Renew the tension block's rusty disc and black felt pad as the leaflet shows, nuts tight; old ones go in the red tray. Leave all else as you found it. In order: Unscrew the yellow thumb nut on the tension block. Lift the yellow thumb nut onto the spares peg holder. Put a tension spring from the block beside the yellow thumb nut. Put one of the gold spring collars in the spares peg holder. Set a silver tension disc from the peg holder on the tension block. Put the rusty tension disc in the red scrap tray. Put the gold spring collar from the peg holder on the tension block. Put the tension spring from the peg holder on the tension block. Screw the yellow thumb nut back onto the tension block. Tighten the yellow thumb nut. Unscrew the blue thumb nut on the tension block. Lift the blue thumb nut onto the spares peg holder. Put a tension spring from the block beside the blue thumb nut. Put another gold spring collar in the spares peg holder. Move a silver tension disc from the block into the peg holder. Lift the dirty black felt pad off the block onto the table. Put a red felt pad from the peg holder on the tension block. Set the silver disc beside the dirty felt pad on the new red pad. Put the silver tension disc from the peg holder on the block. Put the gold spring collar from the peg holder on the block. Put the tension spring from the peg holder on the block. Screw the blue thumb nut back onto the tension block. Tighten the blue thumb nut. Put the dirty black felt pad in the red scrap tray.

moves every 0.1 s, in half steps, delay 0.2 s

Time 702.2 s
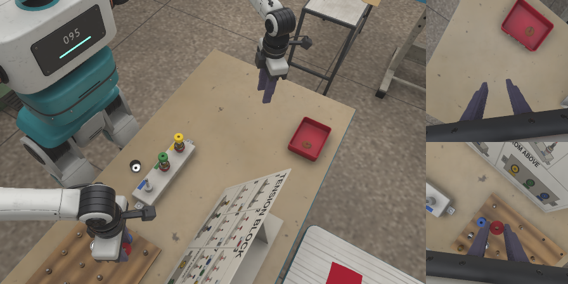C556 R453711314500600500501500400033e380626308 L545700432501600501521500402044e507626496

R517482571502492500500
R517482571502492500500
R515486573500492500500
R513488570500490500500
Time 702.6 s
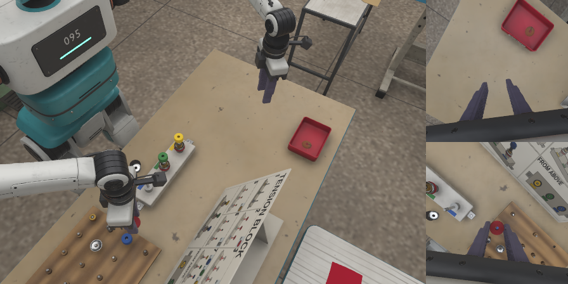C556 R457707330500600500507500400033e386622311 L545700432501600501521501402044e507626496

R510490568502490500500
R505494562502490500500
R502498558500490500500
R501498551500492498500e522488513
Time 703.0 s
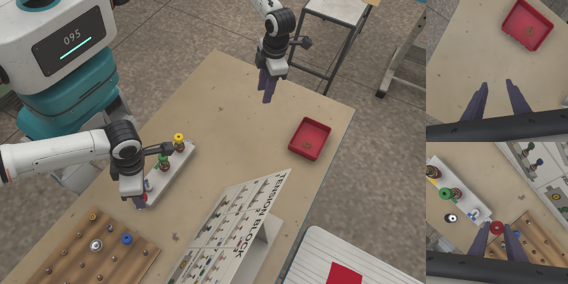C556 R460704345499600500514500401033e393620314 L545700432501600501521501402044e507626496

R500498545502492498500e518488512
R499502541502492500500
R499506533500494500500
R499510524500496500500
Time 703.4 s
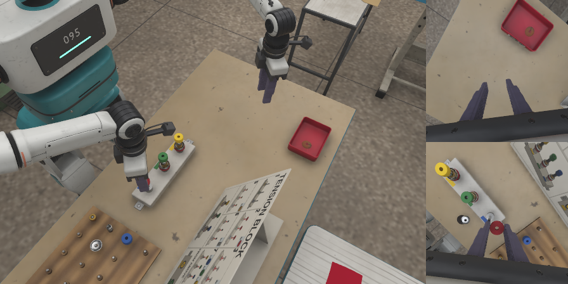C556 R460704356500600500521500402033e398617317 L545700432501600501521501402044e507626496

R499516514
R499520506
R500516500
R502510500
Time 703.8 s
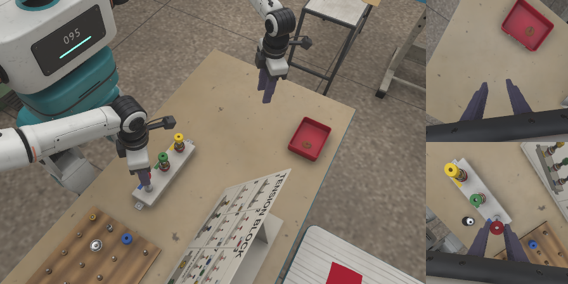C556 R460707361500600500523500403033e402618319 L545700432501600501521501402044e507626496

hold
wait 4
R500502500
R500504500
R500506500
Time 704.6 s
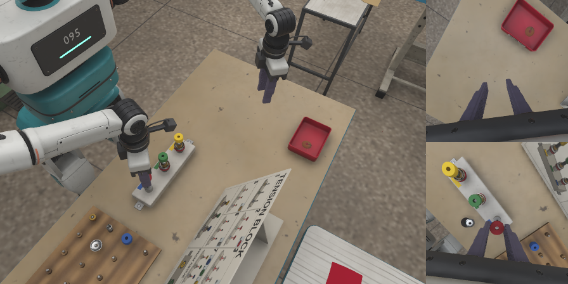C556 R460709361500600500523500403033e402619319 L545700432501600501521501402044e507626497

R498506498
R498506498
R500508500
R500510500
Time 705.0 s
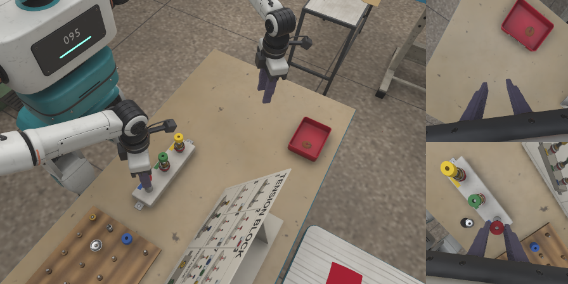C556 R460710361500600500523500403033e402620319 L545700432500600501521501402044e507626497

R500512498
R500508498
R500504500
R500502500
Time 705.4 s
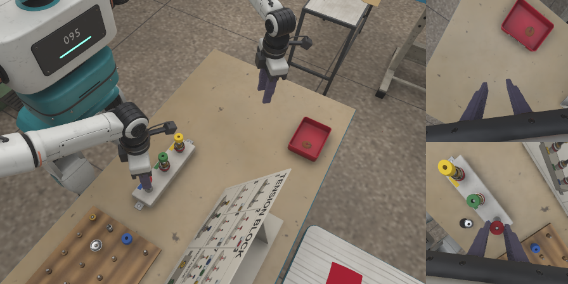C556 R461711360500600500523500403033e403621319 L545700432500600501521501402044e507626496

hold
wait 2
R500502500
R500504498
R500510498
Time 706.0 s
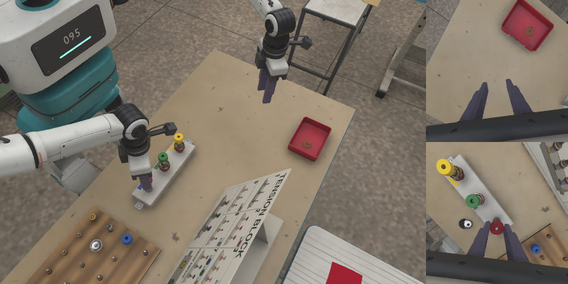C556 R461712360500600500523500403033e403621319 L545700432500600501521501402044e507626496

R500514500
R500520500
R500528500
R500530498
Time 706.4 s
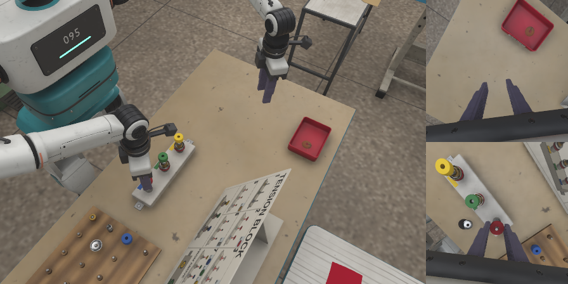C556 R461713360500600500523500403033e403621319 L545700432501600501521500402044e507626496

R500518498
R498514500
R498516500
R498514500
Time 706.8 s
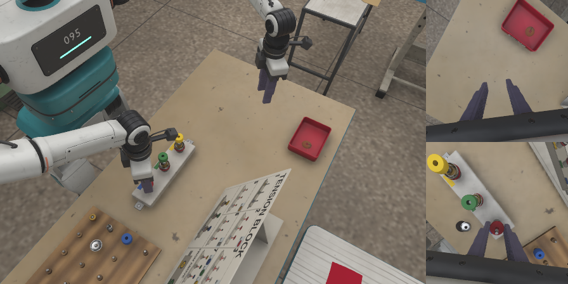C556 R461718361500600500523500403033e404624319 L545700432500600501521501402044e507626497

R498512500
R498508500
R500506498
hold
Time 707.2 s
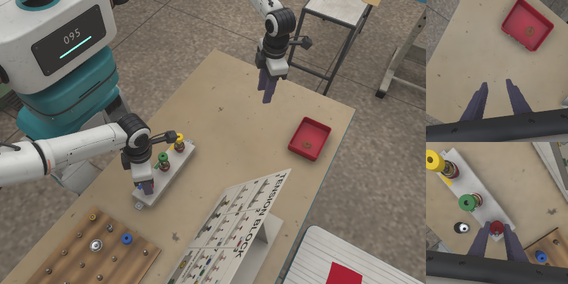C556 R461721361500600500523500403033e405625319 L545700432500600501521501402044e507626496

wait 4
R498502500500500500514
R498502500500500500510
hold
hold
R500502500
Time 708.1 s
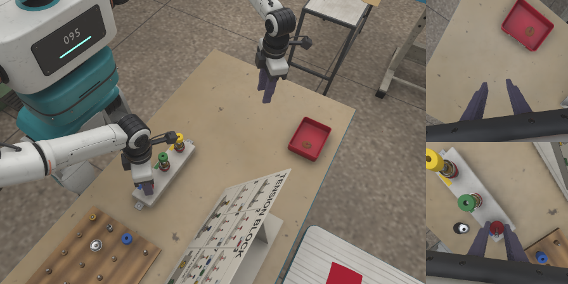C556 R461721361500600500523500403033e405626319 L545700432500600501521501402044e507626496

hold
hold
hold
hold
R500494500500502500500
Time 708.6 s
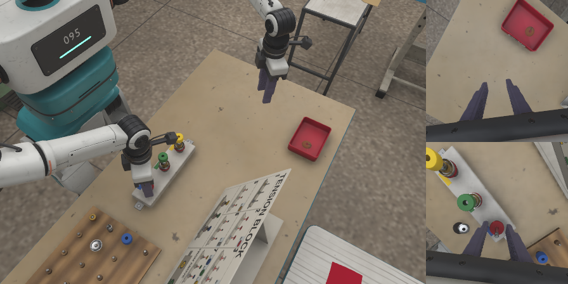C556 R460722360500600500523500403043e405626319 L545700432501600501521501402044e507626496

R500486500500504500500
R500474500500506500500
R500462500500510500500
R500450500500512500500
R501442504500516500500
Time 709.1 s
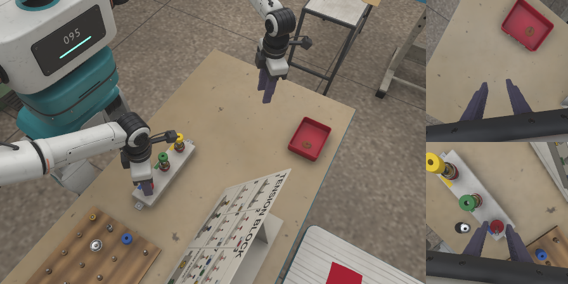C556 R461718361500600500520500402043e404624319 L545700432500600501521501402044e507626496

R496448507500524502500e492466507
R494460511500530502500e494468507
R489478514500534500500
R488494518500534500500
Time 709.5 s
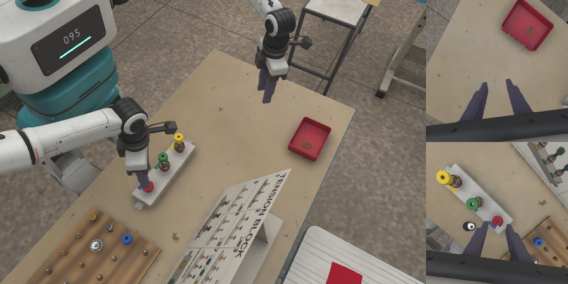C556 R460707361500600500507500400043e402618319 L545700432500600501521501402044e507626496

R486500519500534500500
R486500517500536500500
R486500517500536500500
R486500519500536500500
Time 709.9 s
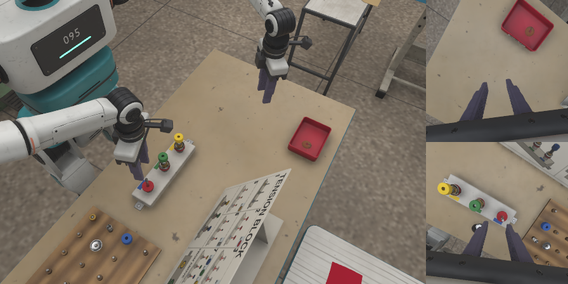C556 R457704365500600500481500402043e402615320 L545700432500600501521501402044e507626496

R485500521500534500500
R485500521500534500500
R486500519500536500500
R486500519500536500500e504484511
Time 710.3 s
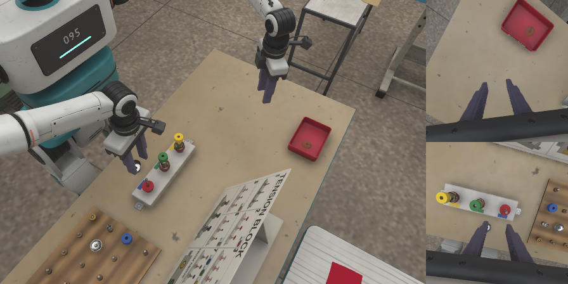C556 R454704369500600500455500411043e402612321 L545700432500600501521501402044e507626496

R485500521502536502500e505484513
R487500522502536502500
R487500520500534500500
R486504519500534500500
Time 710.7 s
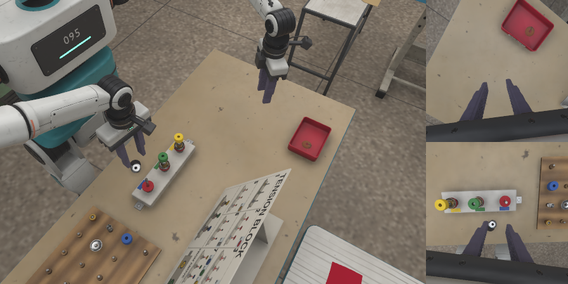C556 R451704374500600500432500427043e403609324 L545700432500600501521501402044e507626496

R488518516500534500500
R493536513500530500500
R497550505500522500500
R498554502500516500500
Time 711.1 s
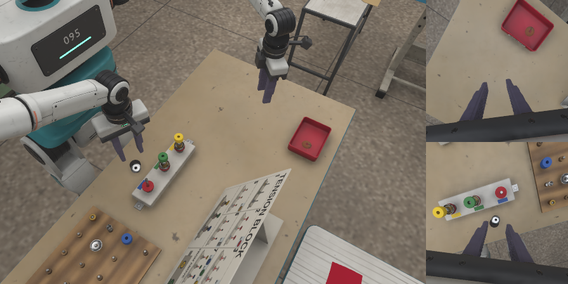C556 R448706378500600500415500447043e405608326 L545700432501600501521501402044e507626496

R498552500500512500500
R500546500500510500500
R502540500500508498500
R500536498500508498500
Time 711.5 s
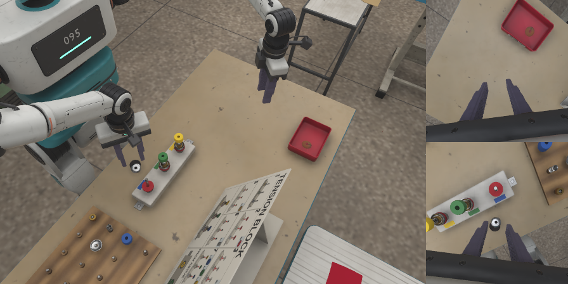C556 R447717379499600500409499460043e410612327 L545700432501600501521501402044e507626496

R500528500500506500500
R500522502500504500500
R502516500
R500510500500502500500
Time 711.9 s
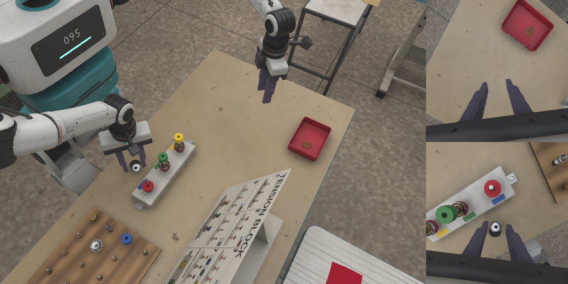C556 R447725379500600500406500465043e412617327 L545700432501600501521501402044e507626497

hold
hold
hold
hold
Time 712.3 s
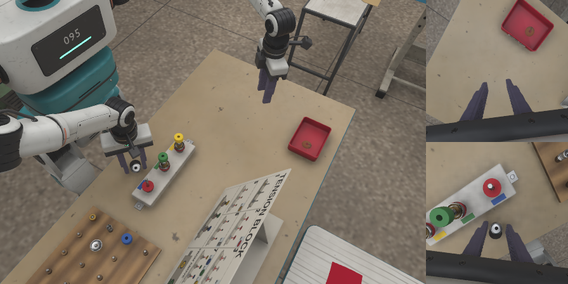C556 R447727379500600500406500466043e414618328 L545700432501600501521501402044e507626497

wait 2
R502502498
R502504498
R500506500
R500508500e503498503
R500510500
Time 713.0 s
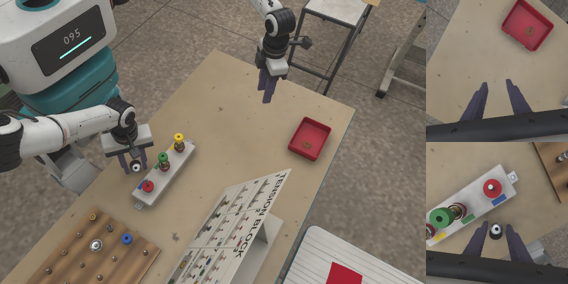C556 R448728379500600500406500466043e414618328 L545700432500600501521501402044e507626497

R500510500
R498510500
R500508500
R500506500
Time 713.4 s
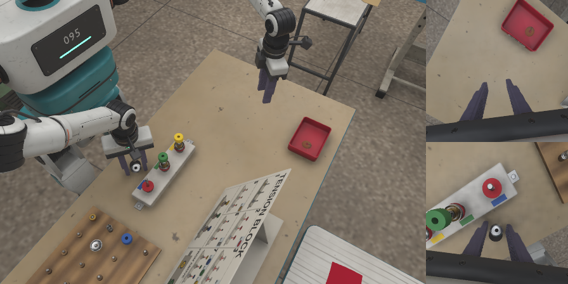C556 R448730379500600500406500466043e415619328 L545700432501600501521501402044e507626497

R500504500
hold
hold
R500500500500500500483
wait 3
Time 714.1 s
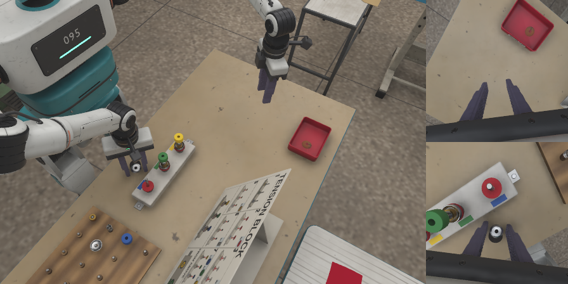C556 R448731379500600500406500466043e415620328 L545700432501600501521501402044e507626496

hold
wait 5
R500498500
R498496500
R498492500
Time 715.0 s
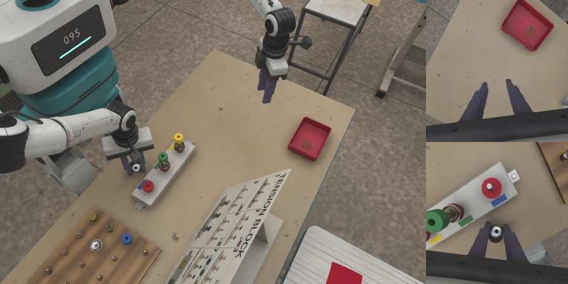C556 R448731379500600500406500466031e415620328 L545700432501600501521501402044e507626497

R500490500
R502486500
R502482500
R500476500
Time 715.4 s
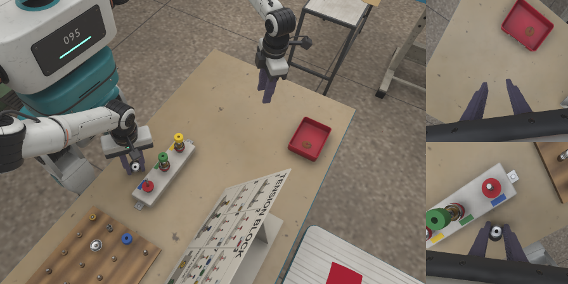C556 R447729379500600500406500466031e414619328 L545700432501600501521501402044e507626497

R500474500
R500474500
R500478500
R500484500
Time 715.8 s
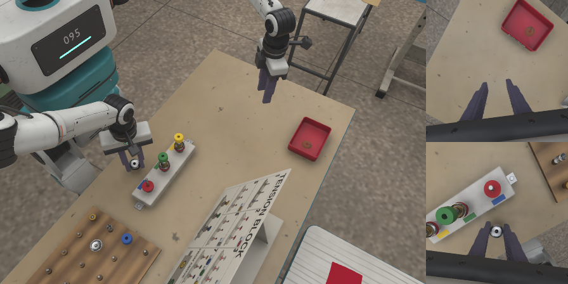C556 R448724379500600500406500467031e412616328 L545700432500600501521501402044e507626496

R500490498
hold
hold
R500500500
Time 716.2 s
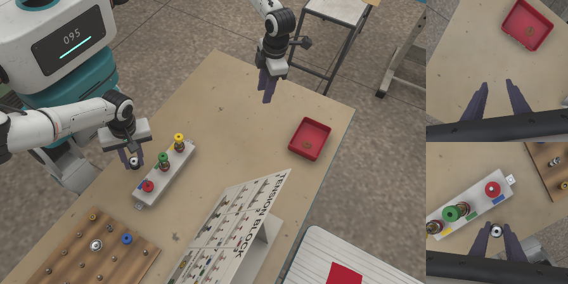C556 R448721379500600500406500466031e411614327 L545700432500600501521501402044e507626496

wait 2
R500496500500498500500
R500492500500496500500
R500484500500492500500
R500476502500488500500
R500470502500484500500
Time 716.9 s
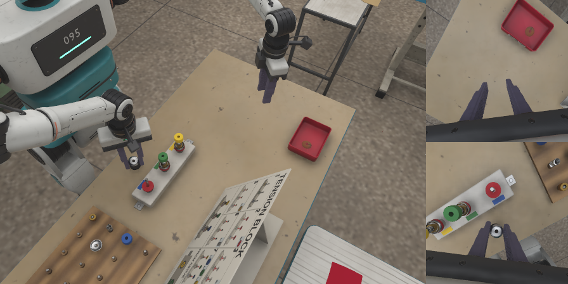C556 R448720379500600500406500465031e410614327 L545700432500600501521501402044e507626496

R500466500500480500500
R502462498500476500500
R503460495500472500500
R506470491500468502500
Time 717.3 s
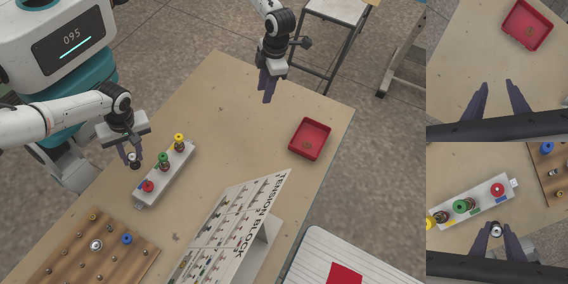C556 R448714379500600500411500454031e408611326 L545700432500600501521501402044e507626497

R509482488500468502500
R512492484500468500500e493502494
R514498485500468500500e493504492
R514500485500468500500e497508493
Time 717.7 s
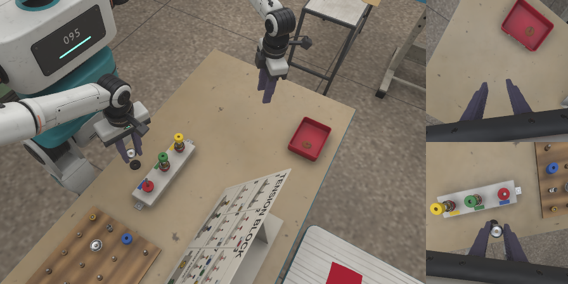C556 R449707377500600500424499435031e405610325 L545700432500600501521501402044e507626497

R514500485500468500500e497510493
R514500485500466500500e497510493
R514500485500466500500e497510493
R514500485500468498500e497508493
